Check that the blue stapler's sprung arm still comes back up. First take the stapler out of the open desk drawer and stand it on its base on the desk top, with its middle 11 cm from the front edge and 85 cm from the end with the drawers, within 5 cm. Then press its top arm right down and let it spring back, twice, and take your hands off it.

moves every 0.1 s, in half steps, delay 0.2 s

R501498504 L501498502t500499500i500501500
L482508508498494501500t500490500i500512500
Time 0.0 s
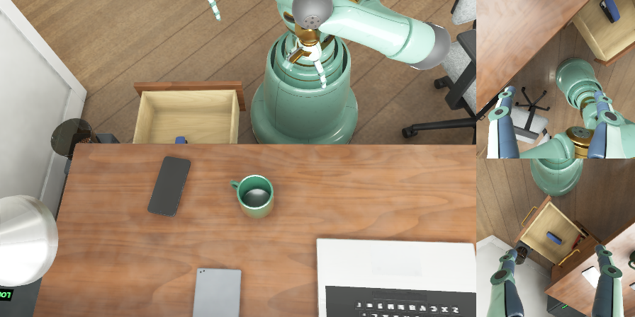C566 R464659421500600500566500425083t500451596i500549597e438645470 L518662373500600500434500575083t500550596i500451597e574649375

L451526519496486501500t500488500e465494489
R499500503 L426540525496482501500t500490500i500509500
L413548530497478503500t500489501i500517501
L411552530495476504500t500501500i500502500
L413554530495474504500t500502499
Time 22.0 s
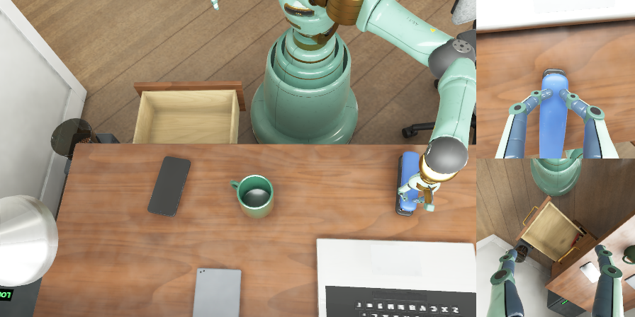C566 R464651421500600499566499425083t500450596i500549597e439638471 L572704315491598483403495522005t500508596i500492595e596672382

L502472506t500494498i500507498
L503464508t500489495i500514494
L500466506t500489495i500514493
L499478504t500504501i500495502
L499494504t500505502
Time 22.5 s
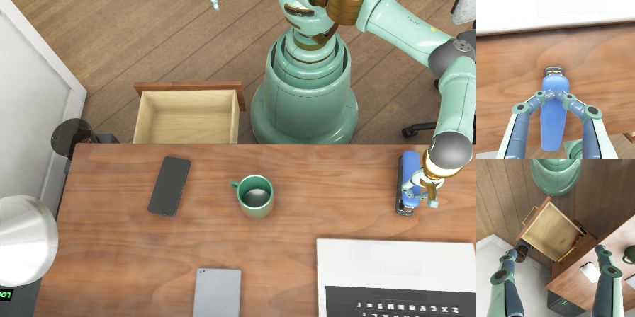C566 R464651421500600499566499425083t500450596i500549597e439638471 L573698316491598484403495522000t500504595i500497594e595671381

L501512502
L500526500t500502501
L499534498
L497532499
L498520501i500499501
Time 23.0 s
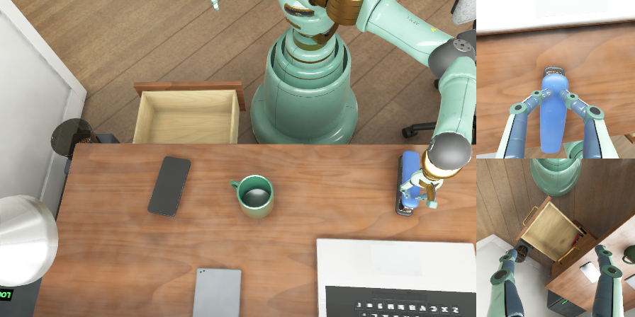C566 R464651421500600499566499425083t500450596i500549597e439638471 L572703315491598484403495522005t500509596i500493596e596671382

L499504503
L501490504
L502472506
L503456508i500498502
L501452508i500497502
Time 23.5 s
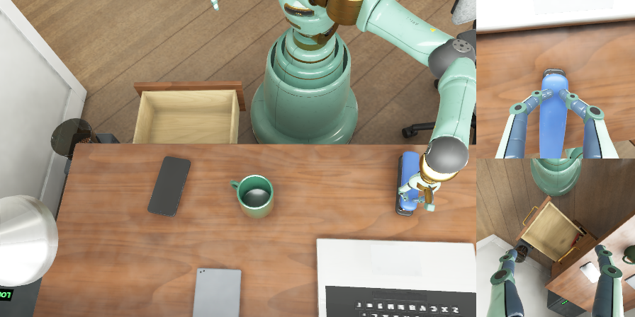C566 R464651421500600499566499425083t500450596i500549597e439638471 L573700316491598484403495522005t500509596i500493596e596671382

L500468506i500498501
Li500500499
Li500501499
hold
L501494504t500506500i500494500
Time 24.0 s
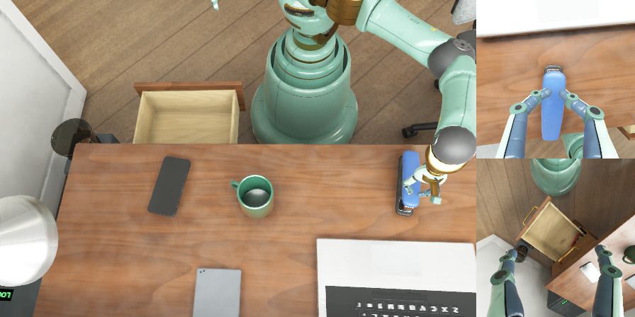C566 R464651421500600499566499425083t500450596i500549597e439638471 L573695316491598484403495522006t500509596i500491597e595671381

L498474513t500518500i500482500
L496454527t500529500i500471500
L495446540t500533500i500464500e508506504
L492448551t500525499
L490454558t500515499
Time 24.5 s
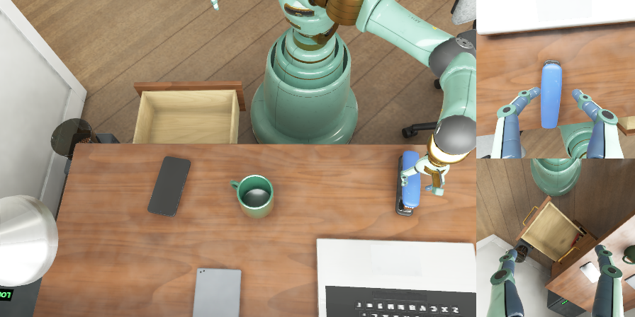C566 R464651421500600499566499425083t500450596i500549597e439638471 L572686322491598484403495522068t500540598i500461598e596671382

L491460560t500506499
L493468553
L494476544e511494513
L494486527500502500500
L499494511
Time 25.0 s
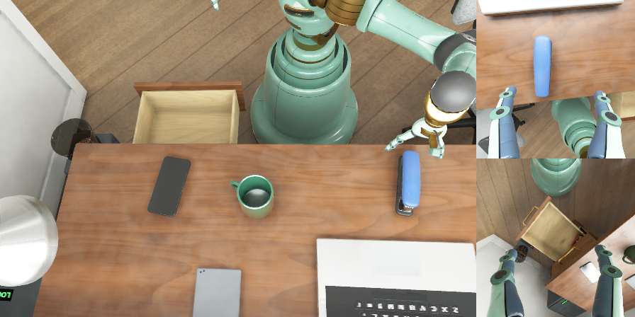C566 R464651421500600499566499425083t500450596i500549597e439638471 L570678335491598484403495522083t500550596i500451597e600672386

hold
hold
hold
hold
hold
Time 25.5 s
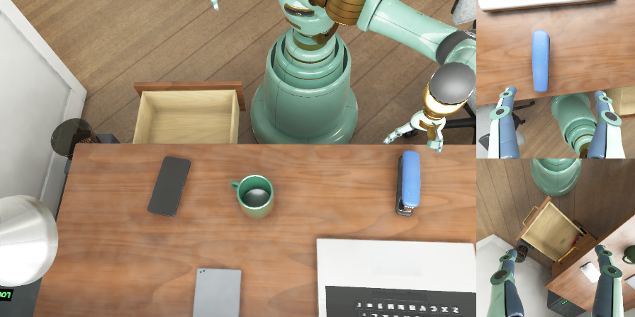C566 R464651421500600499566499425083t500450596i500549597e439638471 L569677336491598484403495523083t500550596i500451597e601671387

L501500504
hold
hold
hold
hold
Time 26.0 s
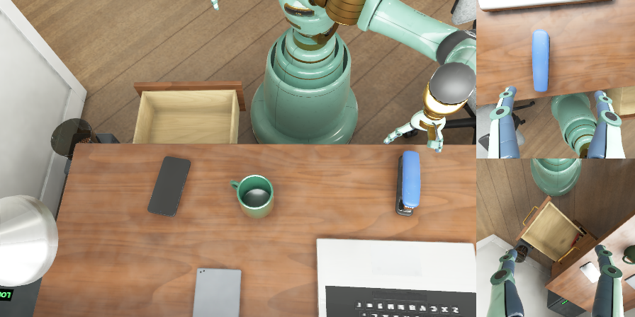C566 R464651421500600499566499425083t500450596i500549597e439638471 L570678336491598484403495523083t500550596i500451597e601671387

hold
hold
hold
hold
hold
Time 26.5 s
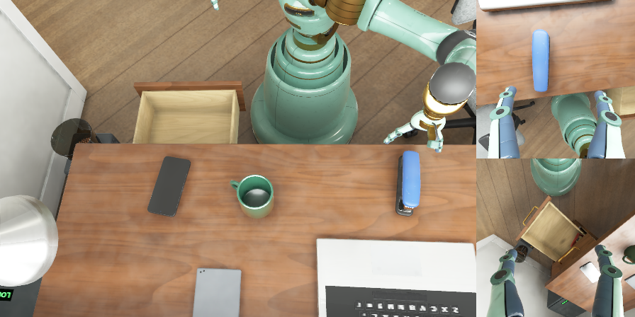C566 R464651421500600499566499425083t500450596i500549597e439638471 L570678336491598484403495523083t500550596i500451597e601671387

hold
hold
hold
hold
hold
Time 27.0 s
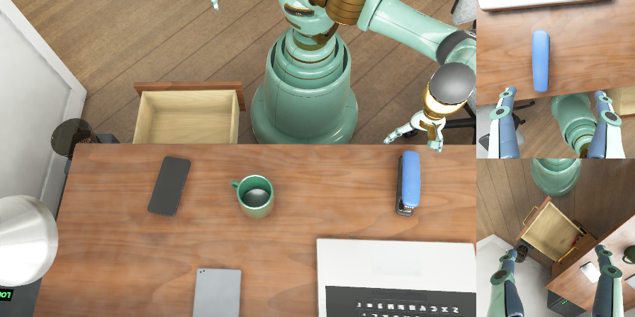C566 R464651421500600499566499425083t500450596i500549597e439638471 L570678336491598484403495523083t500550596i500451597e601671387

hold
hold
hold
hold
hold
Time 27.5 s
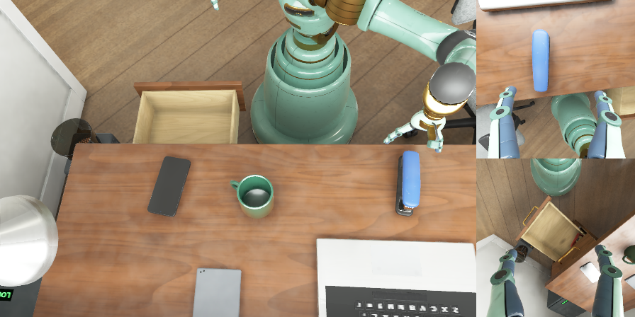C566 R464651421500600499566499425083t500450596i500549597e439638471 L570678336491598484403495523083t500550596i500451597e601671387

done
